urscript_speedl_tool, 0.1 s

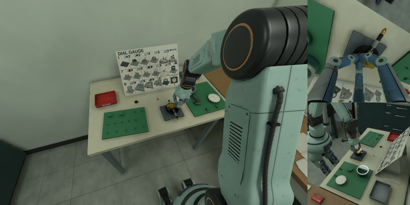R 148 566 461, -9 100 1, -98 -9 -20, 2, tips 0 -8 145, 9 4 145, -8 6 145. Base. Head -17 50. Camera 649, 0 77 64, 100 0 0

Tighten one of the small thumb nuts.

speedl(in_tool([0.000, 0.000, 0.000, 0.01, -0.01, 2.15]), a=5)
rq_move(255)
set_thumb([0.000, 0.000, 0.000])
set_index([0.000, 0.000, 0.000])
set_middle([0.000, 0.000, 0.000])
set_base([0.000, 0.000, 0.00])
set_head([0.00, 0.00])
